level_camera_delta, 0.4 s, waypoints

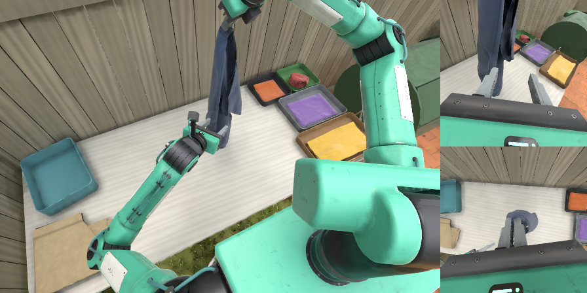R 27 367 626, -36 84 41, 75 0 66, 3. L -1 625 474, 44 41 80, 88 -1 -47, 55. Base. Camera 1067, 2 85 53, 100 -2 0

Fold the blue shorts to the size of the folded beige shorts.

R501500501500500500499 L521528555503494487482 B500500500
